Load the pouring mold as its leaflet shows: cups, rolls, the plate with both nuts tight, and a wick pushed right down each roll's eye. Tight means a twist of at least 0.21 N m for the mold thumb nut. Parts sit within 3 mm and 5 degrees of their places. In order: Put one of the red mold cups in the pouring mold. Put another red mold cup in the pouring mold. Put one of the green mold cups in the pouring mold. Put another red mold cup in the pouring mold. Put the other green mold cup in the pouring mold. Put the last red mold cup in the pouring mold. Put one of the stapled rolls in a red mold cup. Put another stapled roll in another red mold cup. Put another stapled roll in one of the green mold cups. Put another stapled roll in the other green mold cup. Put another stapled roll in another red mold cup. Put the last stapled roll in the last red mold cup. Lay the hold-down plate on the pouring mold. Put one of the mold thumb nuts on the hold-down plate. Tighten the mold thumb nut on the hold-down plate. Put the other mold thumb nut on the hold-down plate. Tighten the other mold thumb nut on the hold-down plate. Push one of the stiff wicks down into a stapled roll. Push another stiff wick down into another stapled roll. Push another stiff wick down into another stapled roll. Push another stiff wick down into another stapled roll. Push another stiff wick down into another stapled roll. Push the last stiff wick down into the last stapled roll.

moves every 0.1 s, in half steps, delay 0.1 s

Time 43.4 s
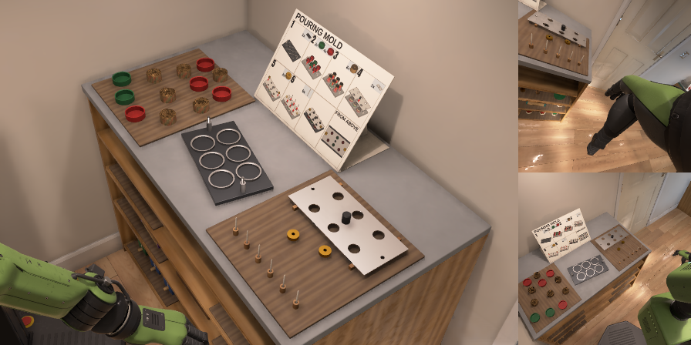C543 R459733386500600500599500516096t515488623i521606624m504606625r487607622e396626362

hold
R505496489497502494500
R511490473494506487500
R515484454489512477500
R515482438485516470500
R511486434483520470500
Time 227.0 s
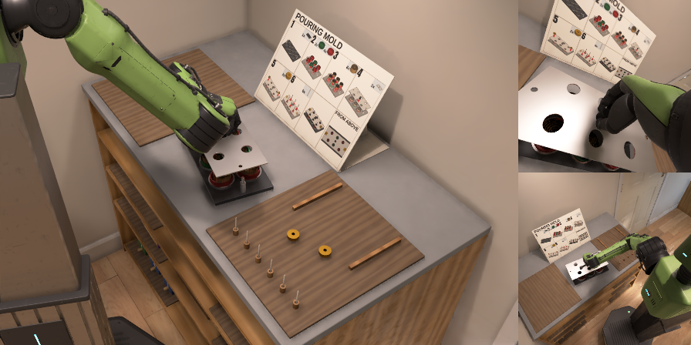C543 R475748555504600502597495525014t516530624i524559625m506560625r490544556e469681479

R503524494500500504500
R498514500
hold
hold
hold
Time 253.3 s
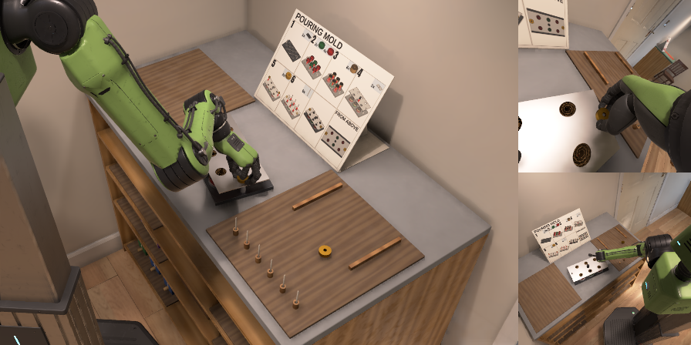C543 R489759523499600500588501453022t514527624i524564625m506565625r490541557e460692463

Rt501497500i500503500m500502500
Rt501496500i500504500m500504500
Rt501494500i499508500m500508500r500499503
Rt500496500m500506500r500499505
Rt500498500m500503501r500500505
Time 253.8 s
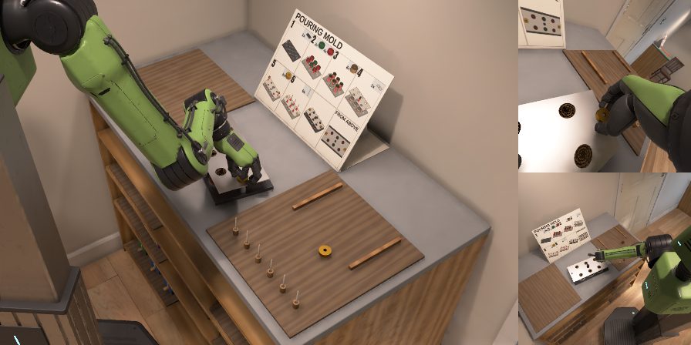C543 R489759523500600500587500451032t515522624i524569625m506570625r490540560e460692463

R502498498500478502500t500501500r500500504
R502498500501442506500
R502500500501416506500
R500500500502406504500
R498500500502404502500
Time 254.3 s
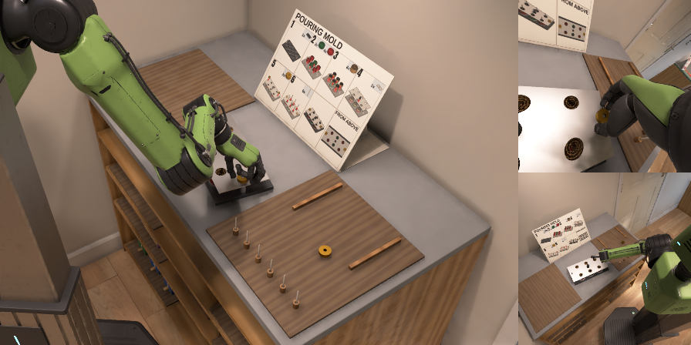C543 R489759523497600499599503485037t515521624i523573625m506573626r490540566e463688455

R496500502502404498500
R496500502504404496500
R496500500504404496500
R498500498505402493500t500509500i500493501m500494500
R498500498509402493500t500510500i500489501
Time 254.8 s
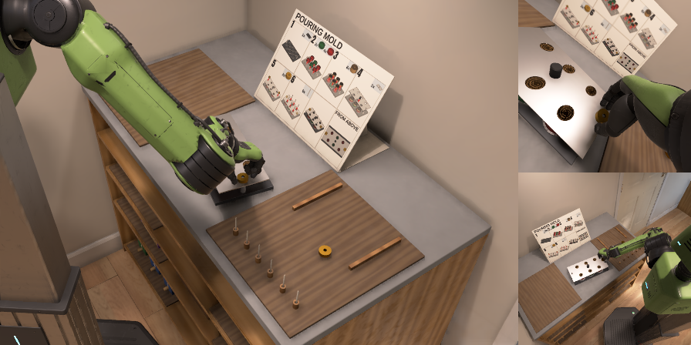C543 R488759523500600499574501567037t515521624i523573625m506573626r490540566e474672443

R498500498509426493500t500505500i500490500m500494500
R500500498506464497500t500499499m500494499
R502500502498512502500t500508498i500496499m500497499
R502500504493558507500t501521494i499491497m500493497r500501498
R502500504493586509500t503533489i498486495m499488495r500500497
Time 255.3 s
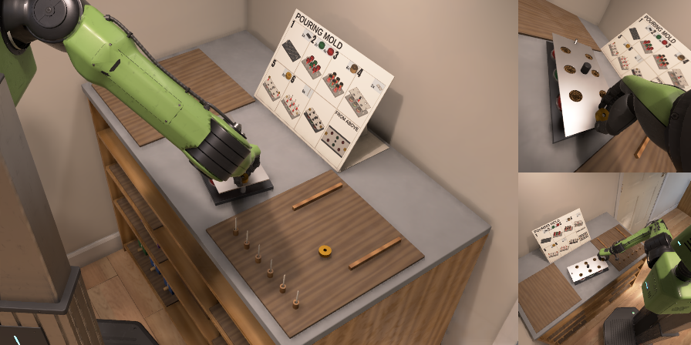C543 R488759523503600504536495593024t516525624i524564626m506565625r490540566e480664442

R502498502495596507500t505538484i497483493m499485493
R502498502495598507500t505535485i497484494m499487494r500500497
R504500502496598504500t505532487r500500497
R504498502498596502500t504529489i498486495m500489496
R502498500498596500500t504527491i498487496m501491497r500500497
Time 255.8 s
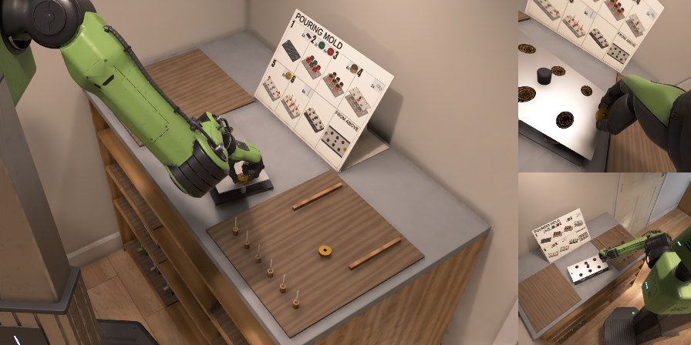C543 R488759523497600499594503535020t514528624i524563625m505564624r490540561e470679446

R502500500498596498500t504524492i498489496m501492497
R500500500497596494500t504521494i498490497m500493498r500501497
R500498500497574494500t502511498i499495499m500496499r500500499
R500500500498536496500t500501500i500499500m499500500r500500502
R502500500500488502500t500499500i500501500m500501500
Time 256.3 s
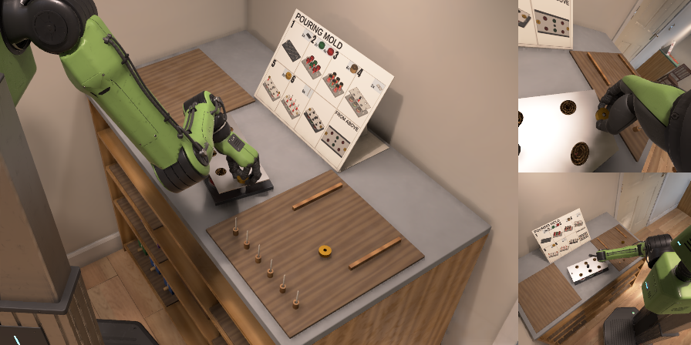C543 R489759523499600500589501455021t514527625i525563626m506565625r490541557e460692462

R502500500503442506500t501498500i500503500m500502500
R502500500503414506500t501497499i500504499m500503499
R500500500500406504500t500493499i500508499m500508499r500500501
R498500500500404500500t500494499i499507500m500506500r500500504
R496500502502404498500t500497500r500500505
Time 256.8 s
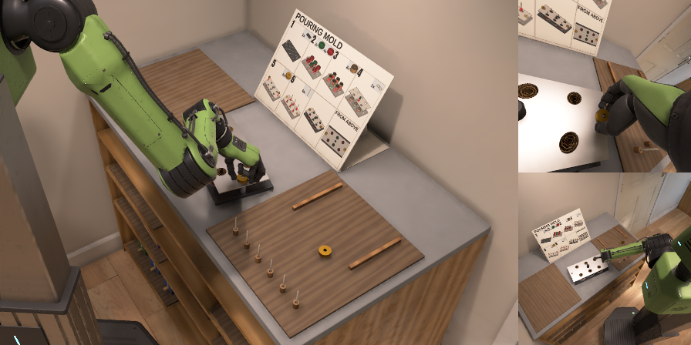C543 R489759523496600499600504503031t515522624i525568625m506569624r490540560e465685452

R496500502504402498500t501501500
R496500500506402495500r500500502
R498500498505404493500t500509500i500492500m501492500r500500501
R498500498509404491500t500504500i500498500m501499500
R498500498509426493500t501516497i499492498m500493498r500500499
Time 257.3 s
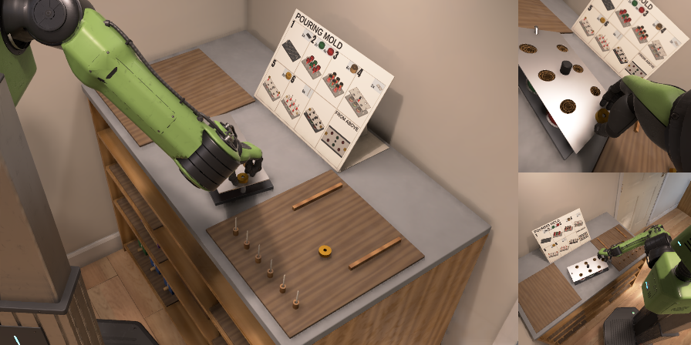C543 R488759523500600499568500574037t515520624i524572625m506573625r490540565e477669442

R498500498506464497500t500498500i500495500m500495500r500500501
R500500502500510502500i500496500m500496500
R502500504493558507500t499501500i500502501m500501501r500500501
R502500502491586509500t501518496i499495498m500495498r500500498
R502498502493596507500t503533488i498487495m499487494r500500497
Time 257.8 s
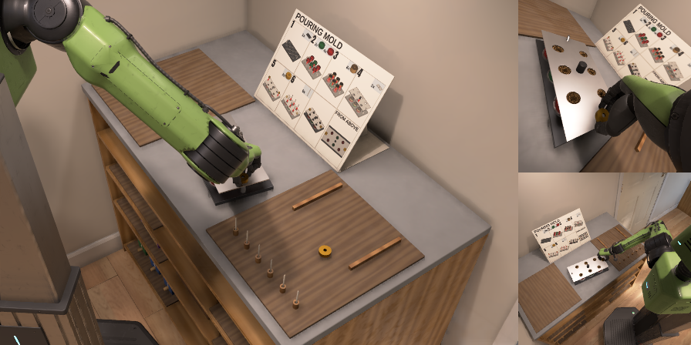C543 R488759523502600502548497588027t515523624i524565625m506566625r490540566e478666442

R502498502497596506500t505539484i498482494m499484493r500500497
R502498504496596504500i498483494r500500497
R502498502498596502500t506537484i497482494m499485494r500500497
R502498502498598500500r500500497
R502498502498598498500t506534486i497485495m500486495r500500497
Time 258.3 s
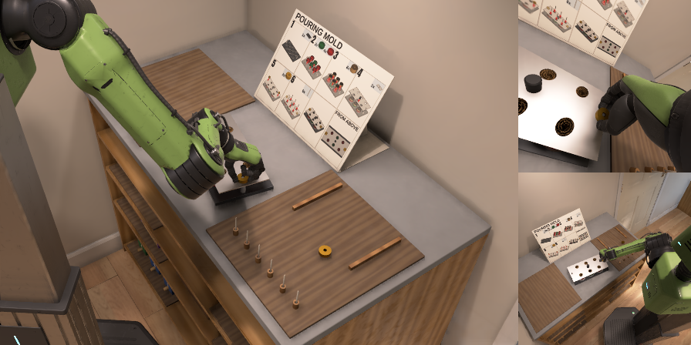C543 R488759523496600500598504519021t514528624i524563625m506564624r490540562e467682448

R500498500497596494500t505532487i498486495m501488495r500501497
R500498500497576494500t502517496i499493498m501494498r500500499
R500500502498536496500t499500500i500499500m499499500r500500502
R500498502500510498500t500498500i499501500m499501500
Rt501497500i500502500m499502499
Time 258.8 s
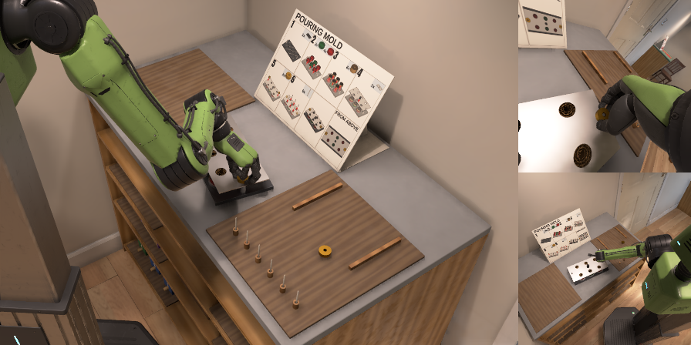C543 R489759523499600500588500452022t513527624i524564625m506565625r490541559e460692463

R500500500t501497499i500503499m500503499
Rt501494500i500507500m500507500r500500501
Rt501496500m501506501r500500503
Rr500500504
R500500500500494500500t501500500r500500504
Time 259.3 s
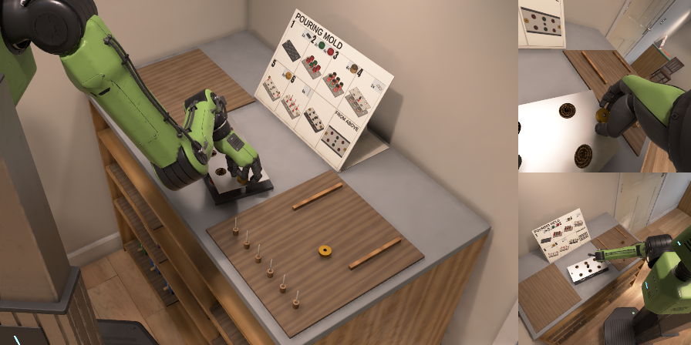C543 R489759523500600500587500452036t514520624i524571625m505571625r490541562e460692463

R502500500500462504500
R502500500501426506500
R500500500501406506500
R498500500502404502500
R496500500502404500500
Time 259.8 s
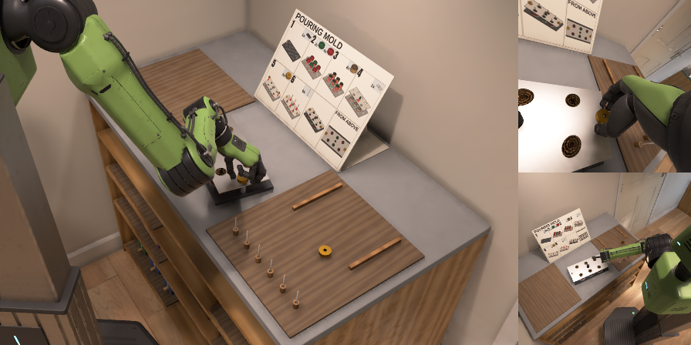C543 R489759523496600499600504494037t515520624i524572625m506572625r490541566e464686454

R496500502502404498500
R496500502504402496500
R496500500506404495500t500504500i500496500m501496500
R498500498507404493500t500511500i500490500m501490500
R498500496509410493500t501509499i500496499m500496499
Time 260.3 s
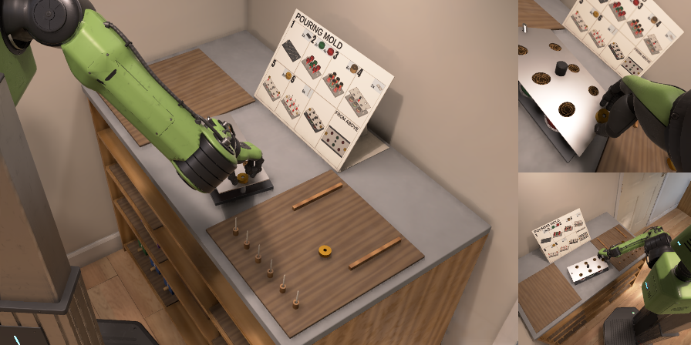C543 R488759523500600499568500574036t515521624i524572625m506572625r490541566e475671443

R498498496508444495500t502521494i499491497m499491496r500500497
R500500500504486500500t503533487i498487495m499488494
R503500506496534504500t503534485i498485495m499485493r500500497
R503498508493574507500t503534485i498483495m500484493r500500497
R503498506493594509500m500484494
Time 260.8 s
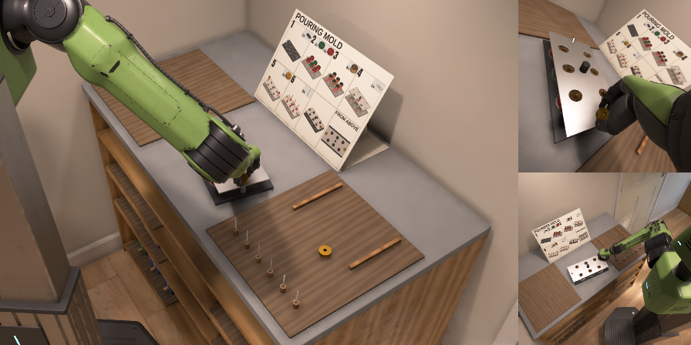C543 R488759522502600503541496591021t516529624i524564624m506565624r490541563e479665442

R505498506495598507500t502534485m500485494r500500497
R504500504496598504500i497485495r500500497
R502500502498598504500t503534486i497488496m499487495
R502500500498598502500t503532487i497489496m500489496r500501497
R502500500498598500500t503529488i498490496m500490496
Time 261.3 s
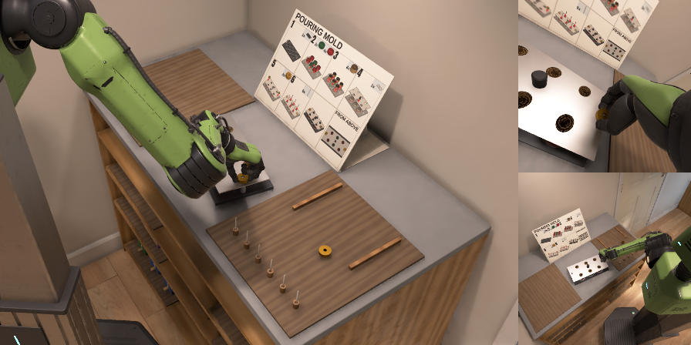C543 R488759523496600499596504528020t515528624i524563624m506564624r490541558e468680447

R502500500498598496500t503528490i498490497
R500500500497590494500t502521493i499493498m500493497r500501500
R498500500497558494500t501507498i499498499m500497499r500500501
R500500500498516498500t500499500i500501500m500501500
R502500500500466504500t500497500i500501500m500501500
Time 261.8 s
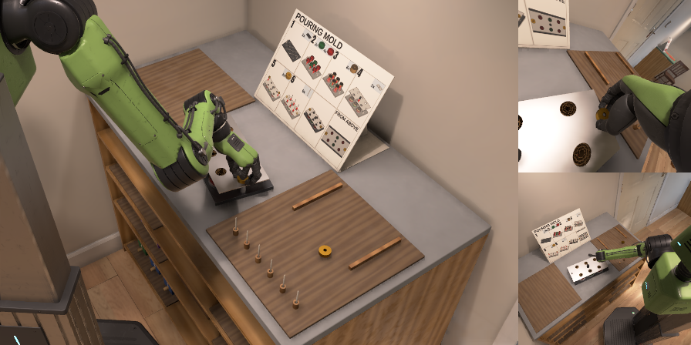C543 R488759523499600500589501453022t515528624i524564624m506565624r490542557e460692463

R502500500503428506500t500497500i500503500m500503500
R500498500503408506500t500497500i500504500m500503500
R498500500500404502500t500494500i500506501m500506501r500499504
R498500500502404500500i500505501m500504501r500499505
R496500502502404498500t500498500i500504501m500503501r500499506
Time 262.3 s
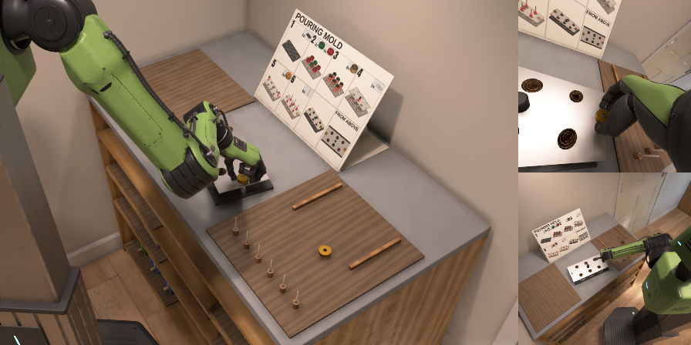C543 R489759523496600499599504512032t515522624i524568625m506570624r490541558e466684450

R496500500504404496500t500501500r500500505
R496500500506404495500t500506500i500496500m500496500r500500504
R496502498507404493500t500512500i500495500m500495500
R498500496509410491500i500494500m500495500
R500500498508444495500t500499500i500495500m500495500
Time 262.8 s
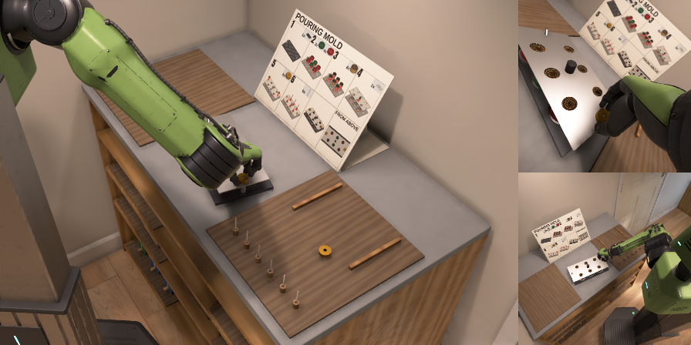C543 R488759523502600501554498584030t515524624i524569625m506569625r490540566e477668442

R502500502504486500500i500495500m500495500
R502500504496536504500t500509498i500497499m500497499
R502500502491574509500t502527492i499491496m500493496r500500497
R500500502493592509500t504539485i498485494m500488494
R502498502495598507500t506540482i497483493m499486493r500500497
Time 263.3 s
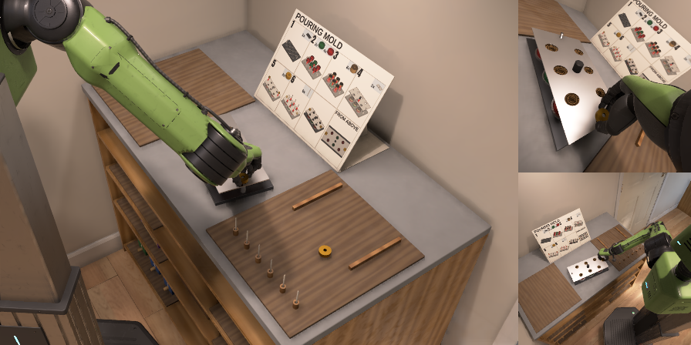C543 R488759523501600501555499583022t514526624i524563625m506564625r490541566e478667442

R502498504496598504500m499485494r500500497
R502498504496596504500t506537484i497483494r500500497
R504498502498596502500t505535486i498484495m500487495r500500497
R502498500498598498500t505532487i498485495m500488495r500500497
R502498500498598496500t505529489i497488496m500491496
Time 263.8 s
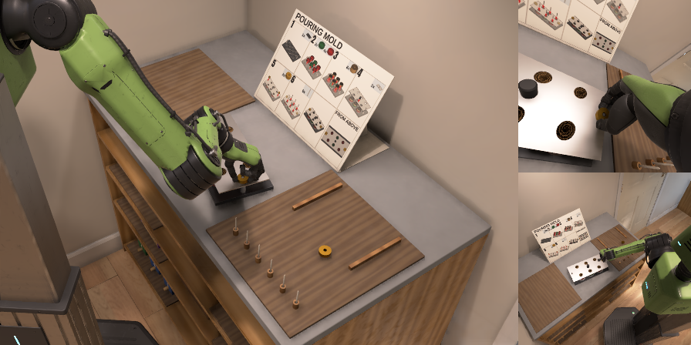C543 R488759523496600500599504510020t514528624i524563625m505564624r490541560e466684450

R500500502497590494500t503521494i498492498m500494498
R500498502497556494500t501507498i500497499m500498499r500500501
R500498500t500499500i501500500m500500499
Rt501497500i500501500m500501500
Rt501497500i500503500m500502500
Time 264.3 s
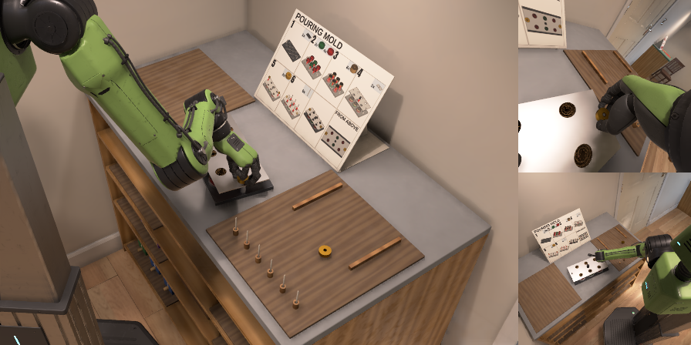C543 R489759523499600500588501452023t513527624i525564625m505565625r490541559e460692463

Rt501497500i500504500m500504500
Rt501493500i500508500m500507500r500500503
Rt501496500i499506500m501505501r500500505
Rr500500505
R502500500500480502500t500501500
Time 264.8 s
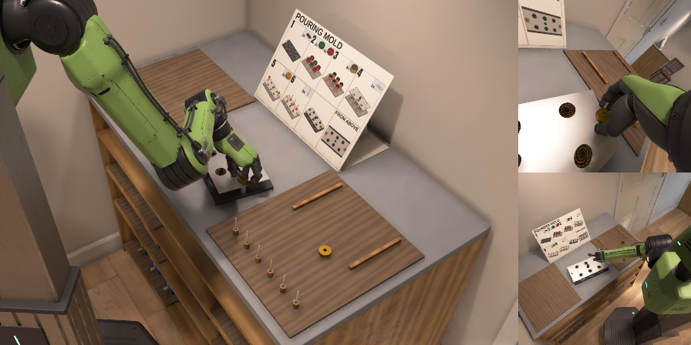C543 R489759523499600500588500452037t515520625i524572625m506572625r490540562e460692463

R502500500503444506500r500500502
R502500500503416506500
R500500500502406504500
R498500500500404502500
R496500502502404498500
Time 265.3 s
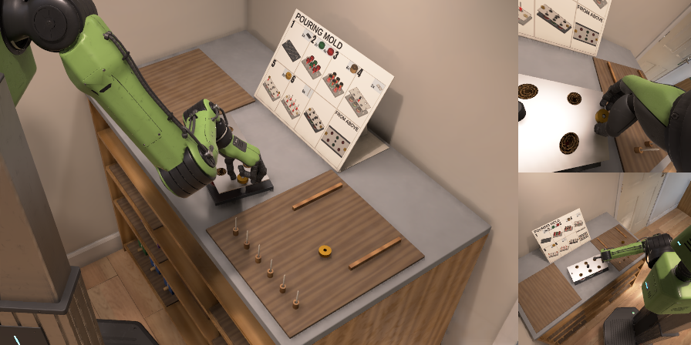C543 R489759523496600500600504503037t515521625i524573625m506572626r490540566e465685452

R496500502504402496500
R496500500504402496500
R496502498505404493500t500506500i500492500m500494500
R498502498509404493500i500490500
R498500496509426493500i500496500m500494500
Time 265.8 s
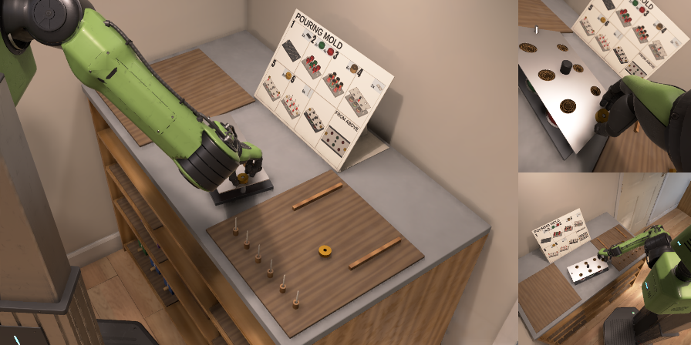C543 R488759523501600500561499579034t515522625i524571625m506571626r490540566e476669442

R500498498506464495500t500500499i500496500m500494500
R500500502498512502500t501511497i499496499m500495498r500500499
R502500504493558507500t502526492i498489497m499490495r500500497
R500498504493586509500t504538485i497484494m499485492
R502498502495594509500t505538484i498484494r500500497
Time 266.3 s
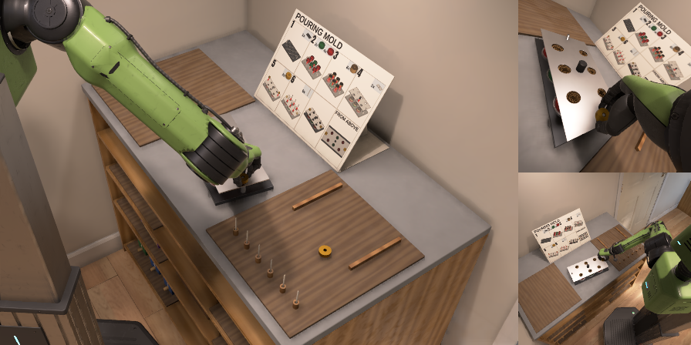C543 R489759523502600502548498587022t515526624i523563625m506564625r490541565e478667442

R502498502497596506500t505538483i498482493m500484493r500500497
R502498502496596504500t505536484
R502498502496598502500t504533486i497485494m499486494r500500497
R502498502498598500500t504530489i497487496m499488496
R500498502498596498500t504527491i497489497m499490497r500501497
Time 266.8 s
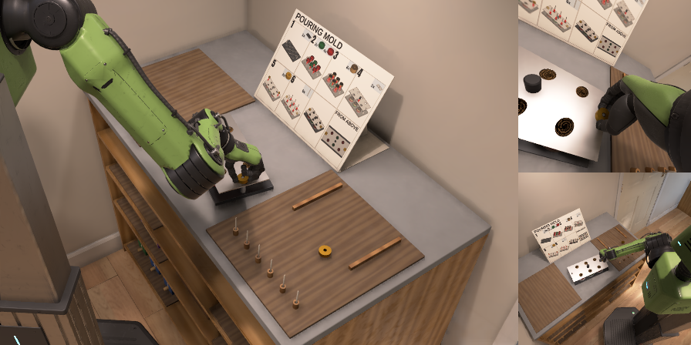C543 R489759523496600499598504519020t514527624i524562625m507563624r490541560e467682449

R500498500497596494500t504524492i498491497m500492497
R498498500497576494500t502512497i499495498m500495498r500500499
R500500502498538496500t500499500i500499499m500499499r500499502
R502498502500490502500t500498500i500500499m500500499r500499502
R502498500503444506500t501497500i500502500m500502500
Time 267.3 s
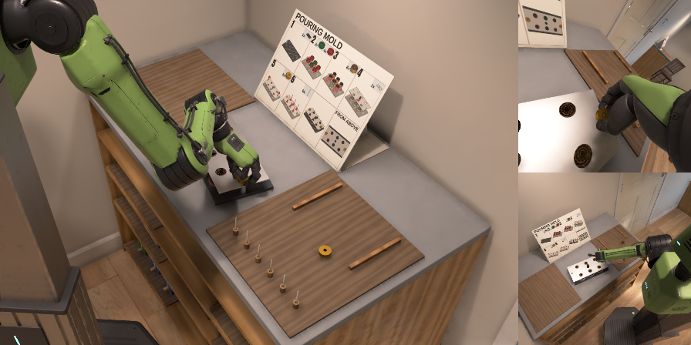C543 R489759523499600500588500452023t513526624i524563625m506564625r490541558e460692463

R500498500503414506500t501497500i500504500m500503500
R498500500500404504500t500493500i500508501m500508500r500500502
R498502502500404500500t500495500m500506500r500500504
R498502502502404498500t501498500r500500505
R496500500504404498500t501501500i500502500r500500504
